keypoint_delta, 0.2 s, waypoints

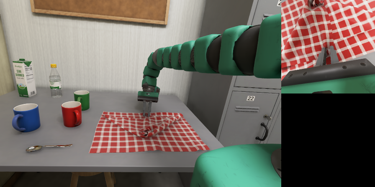R 57 344 709, -3 84 -54, -100 0 6, 14. Camera 362, 2 31 95, 100 -8 0

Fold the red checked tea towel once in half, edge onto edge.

R500501499494501501508501500
